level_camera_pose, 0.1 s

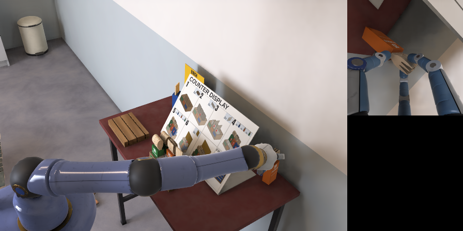R 355 854 871, 54 58 62, 38 -82 43, 33, tips 0 -39 146, 16 5 149, -17 7 150. Base. Camera 1812, 0 61 79, 100 -1 0
R589714468554558562538418543033t500500500i500500500m500500500 B500500500

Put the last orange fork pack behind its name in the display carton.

R586712465550560562538420547018i488498495m512498496
